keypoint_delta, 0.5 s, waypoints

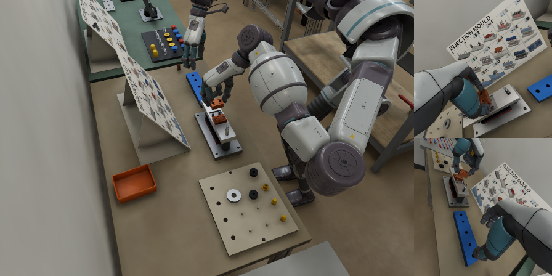R -48 746 1073, -1 100 0, -43 0 -90, 71, tips 21 12 153, 34 103 155, 9 104 155. L 34 725 795, 1 100 -2, 94 0 34, 23, tips 22 -28 153, 22 -88 154, 9 -55 78. Base. Camera 885, 0 76 65, 100 0 0

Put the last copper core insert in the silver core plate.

R500499499502499506499499497t500500500i500500500m500500500 L500524499486500497514500507t502477495i503522494m500500500 B500500500
